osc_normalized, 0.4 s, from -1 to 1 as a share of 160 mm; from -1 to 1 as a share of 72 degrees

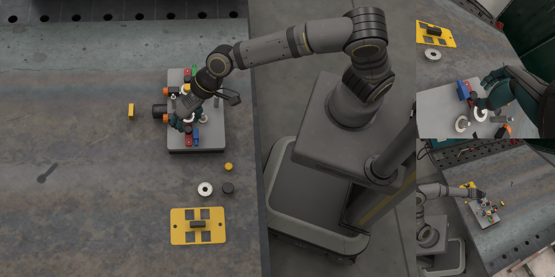R 456 252 106, -1 0 -100, 62 79 0, 30, tips 13 18 104, 20 61 105, 6 60 105. Base. Camera 216 764 1215, 14 -40 -91, -93 -36 1

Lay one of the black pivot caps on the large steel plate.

[0.005, 0.006, -0.140, 0.000, 0.000, 0.000, 0.26, 0.000, 0.000, 0.000, 0.000, 0.000, 0.000, 0.000, 0.000, 0.000, 0.000, 0.000, 0.000]
